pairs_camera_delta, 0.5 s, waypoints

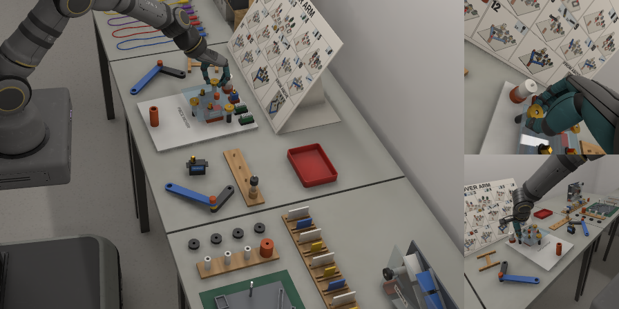R -46 -201 1713, -4 71 70, 100 6 -1, 19, tips 13 20 104, 17 53 105, 3 50 106. Camera 1134, 4 -71 -71

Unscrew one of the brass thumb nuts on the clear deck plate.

position x=-1 y=+0 z=+2 rotation rx=+1.7 ry=-37.5 rz=-36.8 grip=-16 thumb thumb_x=+0 thumb_y=+14 thumb_z=-4 index index_x=+0 index_y=-10 index_z=-4 middle middle_x=+1 middle_y=-5 middle_z=-3
